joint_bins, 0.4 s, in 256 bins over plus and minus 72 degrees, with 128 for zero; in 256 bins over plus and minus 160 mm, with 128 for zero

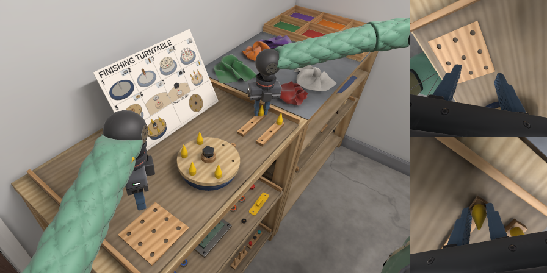R joints 96 42 -105 102 91 -78 90, 784 -176 38, 0 0 -100, -50 -86 0, 25. L joints 78 71 -73 120 -91 97 -63, 643 402 133, 0 1 -100, 93 -36 -1, 55. Torso joints 630. Camera 162 564 761, 59 -45 -67, -61 -80 0

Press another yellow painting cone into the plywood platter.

128 128 128 128 128 127 128 0 128 128 128 128 128 128 128 128 128
